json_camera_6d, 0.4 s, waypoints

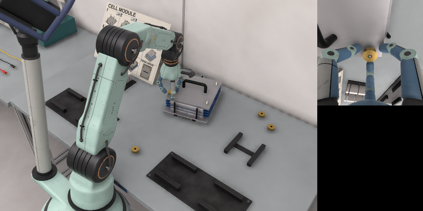R 54 -59 1420, 2 75 66, -80 41 -44, 41, tips 0 -29 146, 25 14 146, -25 14 146. Base. Camera 991, -2 -75 -66
{"arm": {"position": [0.054, -0.059, 1.420], "rotation": [0.603, 0.515, -0.609, -0.797, 0.412, -0.442], "gripper": 0.041, "thumb": [0.000, -0.029, 0.146], "index": [0.025, 0.014, 0.146], "middle": [-0.025, 0.014, 0.146]}, "base": [0.000, 0.000, 0.000]}

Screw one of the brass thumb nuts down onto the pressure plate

{"arm": {"position": [0.054, -0.059, 1.420], "rotation": [0.599, 0.517, -0.611, -0.800, 0.409, -0.438], "gripper": 0.036, "thumb": [0.000, -0.025, 0.146], "index": [0.021, 0.012, 0.146], "middle": [-0.022, 0.012, 0.146]}, "base": [0.000, 0.000, 0.000]}
